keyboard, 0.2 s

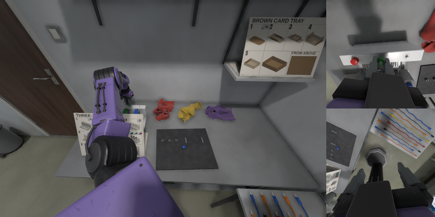R 371 291 -5, 0 100 0, 60 0 -80, 94. L -273 633 682, 0 100 0, 95 0 -30, 21. Base. Head 53 45. Camera 783, 0 71 70, 100 0 0

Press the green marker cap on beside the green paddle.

L> d1 f2 s1 x8
